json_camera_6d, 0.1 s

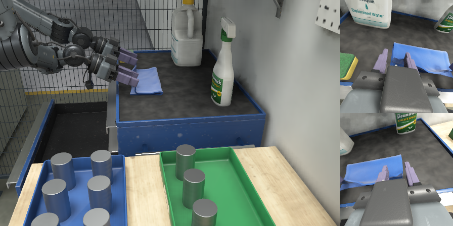R -122 -116 1066, 90 33 30, 11 48 -87, 47. L -146 -216 1246, 89 33 30, 12 48 -87, 47. Camera 1430, 2 -88 -48
{"right": {"position": [-0.122, -0.116, 1.066], "rotation": [0.428, -0.815, -0.390, 0.114, 0.477, -0.872], "gripper": 0.047}, "left": {"position": [-0.146, -0.216, 1.246], "rotation": [0.433, -0.812, -0.390, 0.115, 0.479, -0.870], "gripper": 0.047}}

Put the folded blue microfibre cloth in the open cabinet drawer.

{"right": {"position": [-0.122, -0.127, 1.059], "rotation": [0.545, -0.763, -0.347, 0.111, 0.475, -0.873], "gripper": 0.047}, "left": {"position": [-0.146, -0.227, 1.240], "rotation": [0.549, -0.760, -0.349, 0.115, 0.482, -0.869], "gripper": 0.047}}
